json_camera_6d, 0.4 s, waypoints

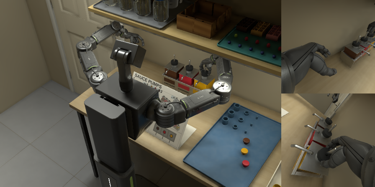R 393 -130 1914, 6 75 66, -56 -52 64, 40, tips 13 13 105, 20 66 105, 5 65 105, -8 34 55, -18 33 49. L -11 -315 2095, 44 89 11, -80 44 -42, 49, tips 13 -8 104, 20 -70 106, 5 -70 106, -8 -34 55, -18 -33 50. Base. Camera 1391, -6 -75 -66
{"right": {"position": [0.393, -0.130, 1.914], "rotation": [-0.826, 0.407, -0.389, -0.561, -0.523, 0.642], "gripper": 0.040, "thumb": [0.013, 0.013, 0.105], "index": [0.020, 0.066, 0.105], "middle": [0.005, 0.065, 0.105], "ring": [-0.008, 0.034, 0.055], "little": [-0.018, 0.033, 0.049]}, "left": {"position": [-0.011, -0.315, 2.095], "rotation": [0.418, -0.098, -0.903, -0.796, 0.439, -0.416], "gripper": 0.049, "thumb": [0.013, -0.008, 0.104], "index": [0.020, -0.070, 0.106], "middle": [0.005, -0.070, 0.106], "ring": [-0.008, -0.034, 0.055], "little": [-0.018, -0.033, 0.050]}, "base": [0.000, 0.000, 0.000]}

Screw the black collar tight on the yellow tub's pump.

{"right": {"position": [0.393, -0.130, 1.914], "rotation": [-0.966, 0.208, -0.153, -0.252, -0.629, 0.736], "gripper": 0.025, "thumb": [0.014, 0.024, 0.103], "index": [0.019, 0.060, 0.104], "middle": [0.005, 0.058, 0.103], "ring": [-0.008, 0.034, 0.051], "little": [-0.017, 0.033, 0.047]}, "left": {"position": [-0.011, -0.315, 2.095], "rotation": [0.424, -0.089, -0.901, -0.797, 0.437, -0.418], "gripper": 0.049, "thumb": [0.013, -0.008, 0.105], "index": [0.020, -0.070, 0.106], "middle": [0.005, -0.070, 0.105], "ring": [-0.008, -0.034, 0.055], "little": [-0.018, -0.032, 0.050]}, "base": [0.000, 0.000, 0.000]}
